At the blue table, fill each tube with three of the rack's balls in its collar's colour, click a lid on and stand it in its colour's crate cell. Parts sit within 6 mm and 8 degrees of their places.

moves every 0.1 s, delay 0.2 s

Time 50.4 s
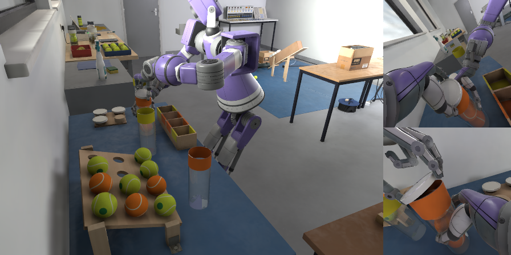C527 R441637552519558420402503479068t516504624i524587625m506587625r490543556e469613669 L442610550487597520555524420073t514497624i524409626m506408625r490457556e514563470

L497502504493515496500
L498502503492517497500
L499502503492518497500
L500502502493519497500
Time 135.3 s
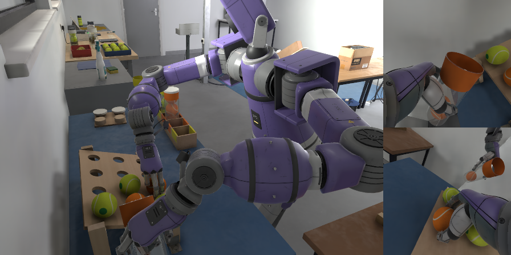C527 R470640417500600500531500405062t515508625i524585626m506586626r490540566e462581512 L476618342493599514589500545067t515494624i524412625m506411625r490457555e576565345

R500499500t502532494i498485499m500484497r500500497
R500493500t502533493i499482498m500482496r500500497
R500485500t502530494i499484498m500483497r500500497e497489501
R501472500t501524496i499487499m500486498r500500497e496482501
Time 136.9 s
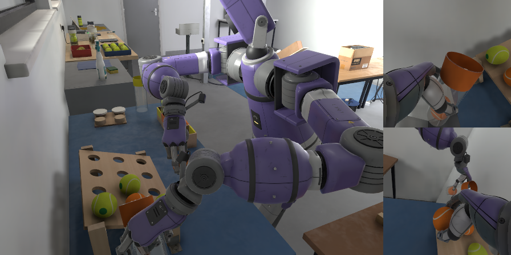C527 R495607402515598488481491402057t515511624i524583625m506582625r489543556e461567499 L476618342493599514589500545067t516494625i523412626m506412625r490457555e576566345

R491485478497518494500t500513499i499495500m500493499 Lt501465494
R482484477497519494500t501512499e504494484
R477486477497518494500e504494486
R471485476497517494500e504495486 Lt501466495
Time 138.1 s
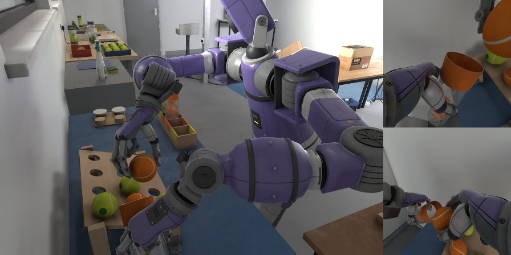C527 R467589371524589461415499447058t515510624i524583625m506582625r489543555e469562476 L476618342493599514589500545067t516494625i524412626m506412625r490457555e576565345

R501516480e510489484 Lt501469496i499515500m500516497
R504516484e509496486 Lt501466495m500517497
R504513489e506502491 Lt501465494i498516499m500518496
R503507495
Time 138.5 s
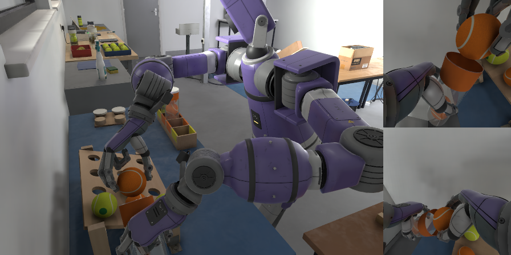C527 R465595362522588459412501453058t515510624i524583625m506582625r489543555e473559469 L476618342493599514589500545067t516494625i524412626m506412625r490457555e576566345

Lm500518497
R501499500
hold
Rt500511499i500496500m500494499 Lt501468495i499515499m500517497
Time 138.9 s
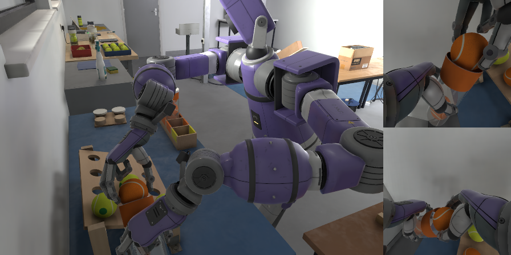C527 R466597360522588459412500453058t515510624i524583625m506582625r489543555e474560467 L476618342493599514589500545067t515494624i523412626m506412625r490457555e576566345

Rt500504500i500499500m500498500
Rt500499500i500501500m500501500 Lt501470496i499514499m500516497
Rt500499500i500501500m500501500 Lt501471497i499513500m500515498
Rt500498500i500502500m500502500 Lt501472497i499512500m500514498
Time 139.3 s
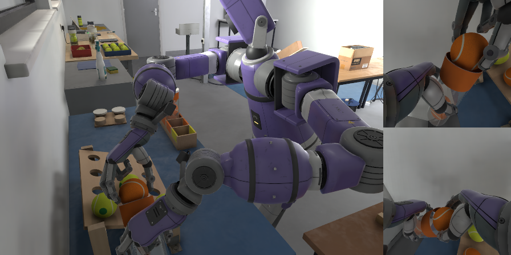C527 R467597360522588459412500453060t515509624i524584626m506583626r489543555e474560467 L476618342493599514589500545067t515494624i524412625m506412625r490457555e576566345

Rt500498500i500502500m500502500 Lt501473497
Rt500495500i500505500m500506500r500499502
Rt500492500i500508500m500508500r500499505 Lt501471497i499513500m500515498
Rt500494500i500506500r501497506
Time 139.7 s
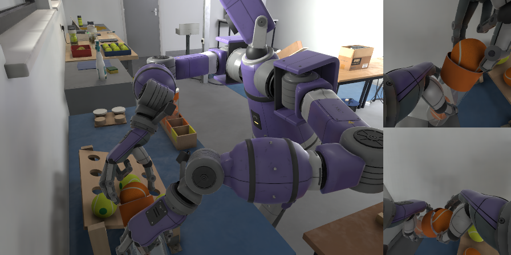C527 R467597360522588459412500453066t515506624i524587626m506587626r489543556e474560467 L476618342493599514589500545067t515494624i524412626m506412625r490457555e576566345

Rr501498506
R500499501r500499505 Lt502469496i498514500m500516497
R498496504r500500504 Lt502467495i498515499m500517497
R496491508 Lt502466495i498516499m500518497
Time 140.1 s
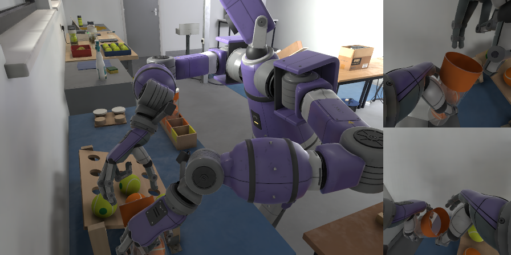C527 R467597360522588459412500453078t514500624i524593626m506593626r490540563e474560467 L476618342493599514589500545067t515494624i524412626m506412625r490457555e576566345

R493488514500498501500
R492488519500494502500
R493494517501489504500 Lm500517497
R496499512503485505500
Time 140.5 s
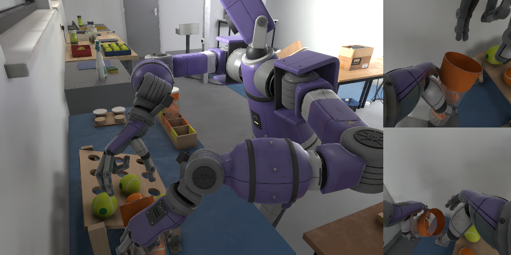C527 R464593365522589460413499450079t514500624i524593626m506593626r490540566e470558473 L476618342493599514589500545067t515494624i523413626m506412625r490457555e576566345

R498503508503483506500
R498504508503482506500
R498506509503482506500e496501510 Lt502467495i499515499
R498506509502482506500 L500499500
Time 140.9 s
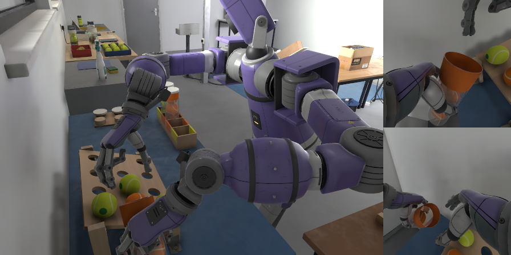C527 R463593370523592469428494431079t514500624i524593626m506593626r490540566e468559478 L476618342493599514589500545067t515494624i523413626m506412625r490457555e576566345

R498507509502483506500
R498509509503483506500 Lt502468496i499514500m500516497
R499508509503482506500
R499507509502482506500 Lt502470496
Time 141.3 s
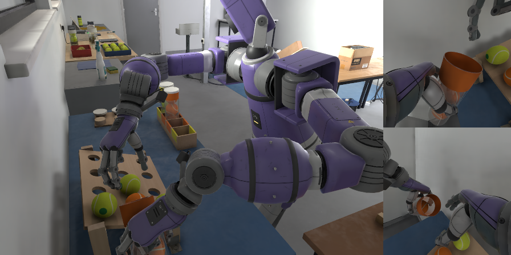C527 R462597374521595478449492414079t514500624i524593626m506593626r490540566e466560481 L476618342493599514589500545067t515494624i524412625m507412625r490457555e576565345

R499507509502482507500 Lt502469496
R499508509503482507500 Lt502467495i498515499m500517497
R499508509503482506500
R499508509503483506500
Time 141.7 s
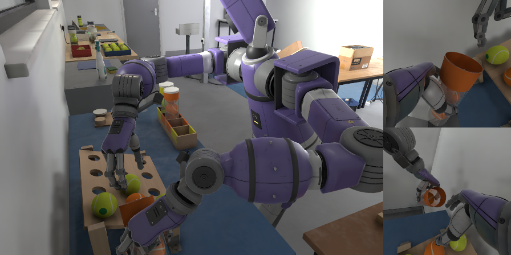C527 R461600379516598487475491404079t514500624i524593626m506593626r490540566e466563483 L476618342493599514589500545067t515494624i524412626m507412625r490457555e576565345

R499508509502483506500
R499507509502482506500
R499508510503482506500e501501498 Lt502469496i499514500m499516497
R500508509503482507500e501499497
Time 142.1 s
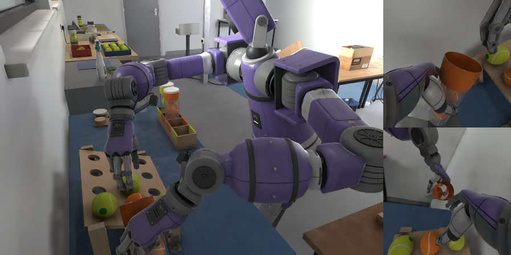C527 R461603383510599493501493400079t514500624i524593626m506593626r490540566e466566482 L476618342493599514589500545067t515494624i524412626m507412625r490457555e576565345

R500507508503484506500
R500507508502486505500
R499505506502490504500 Lt502467495i499515499m500517497
R499503504501493502500
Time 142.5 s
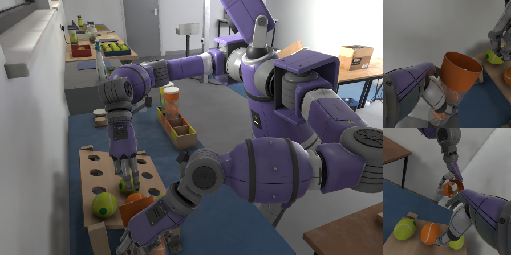C527 R460606387502600499525498403079t514500624i524593626m506593626r490540566e466566481 L476618342493599514589500545067t516494625i524412626m506412625r490457555e576565345

hold
hold
Lt501468496
hold
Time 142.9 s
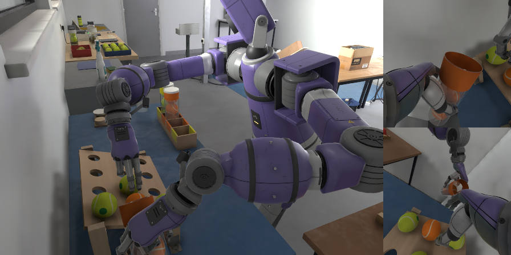C527 R460607388501600500531500405079t514500624i524593626m506593626r490540566e467567481 L476618342493599514589500545067t516494625i524412626m506412625r490457555e576565345

R500501500 Lt501469496i499514500m500516497
R500505500
R500510500
R500520500
R499529500500500501500 Lt501468495i498515499
R500534500
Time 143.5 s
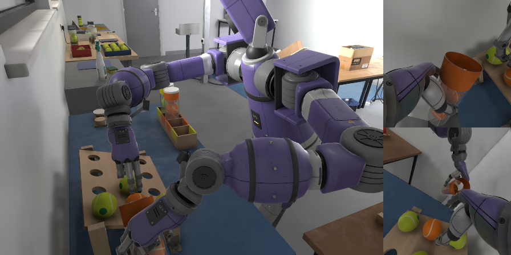C527 R460612388500600500531500405079t514500624i524593626m506593626r490540566e467569481 L476618342493599514589500545067t516494625i524412626m506412625r490457555e576565345

R500534500
R500531500e503513499
R500527501
R500520501 Lt500469496i499514500m501516497
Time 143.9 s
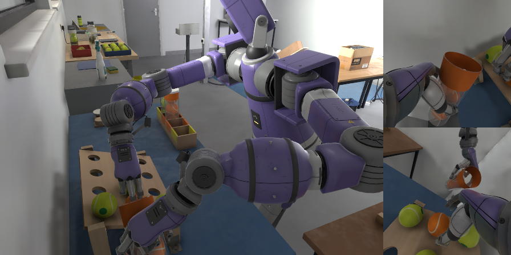C527 R460626387500600500531500405079t514500624i524593626m506593626r490540566e468576481 L476618342493599514589500545067t516494624i523412626m506412625r490457555e576565345

R500513500 Lt500470496
R500506500
R500502500
hold
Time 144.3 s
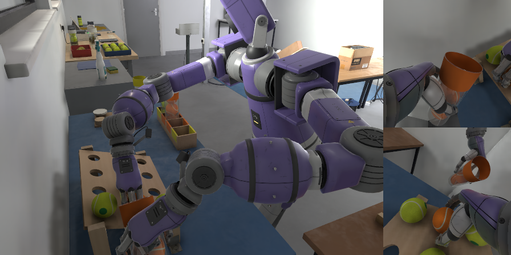C527 R460632388500600500531500405079t514500624i524593626m506593626r490540566e469579481 L476618342493599514589500545067t515494624i523412626m507412625r490457555e576565345

R500500500t501503500i500498500m500498500
Rt501509500i500493500m500492500
Rt500512500i500489500m500488500
Rt500505500i499498500m500498499
Rt500514500i499494500m500495499r500501498
